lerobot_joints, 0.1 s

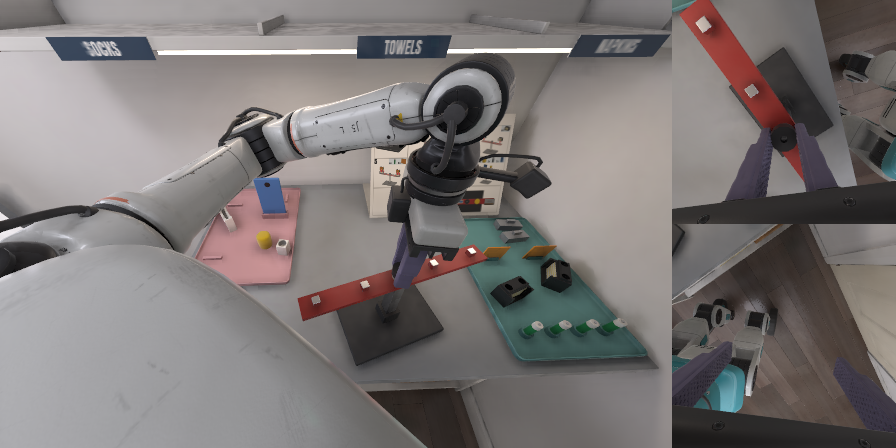R joints 119 65 -90 126 -55 108 65, 281 -264 1108, -17 0 -99, 2 -100 0, 128. L joints 83 28 -66 115 -86 112 -152, 366 93 1040, -1 0 -100, -85 -52 1, 29. Torso joints 388. Base. Head 38 45. Camera 134 50 1360, 56 44 -71, 62 -79 0
{"right_j1.pos": 118.5, "right_j2.pos": 65.4, "right_j3.pos": -89.9, "right_j4.pos": 125.7, "right_j5.pos": -55.3, "right_j6.pos": 108.0, "right_j7.pos": 65.0, "right_grip.pos": 100, "left_j1.pos": 83.3, "left_j2.pos": 27.6, "left_j3.pos": -66.0, "left_j4.pos": 114.7, "left_j5.pos": -85.7, "left_j6.pos": 111.7, "left_j7.pos": -151.9, "left_grip.pos": 23, "t1.pos": 388.3, "forward.pos": 0.0, "left.pos": 0.0, "turn_left.pos": 0.0, "pan.pos": 38.1, "tilt.pos": 45.1}

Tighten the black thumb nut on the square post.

{"right_j1.pos": 118.5, "right_j2.pos": 65.4, "right_j3.pos": -89.9, "right_j4.pos": 125.7, "right_j5.pos": -55.3, "right_j6.pos": 108.0, "right_j7.pos": 65.0, "right_grip.pos": 100, "left_j1.pos": 83.3, "left_j2.pos": 27.7, "left_j3.pos": -65.9, "left_j4.pos": 114.8, "left_j5.pos": -85.8, "left_j6.pos": 111.7, "left_j7.pos": -152.8, "left_grip.pos": 36, "t1.pos": 388.3, "forward.pos": 0.0, "left.pos": 0.1, "turn_left.pos": 0.0, "pan.pos": 38.1, "tilt.pos": 45.0}
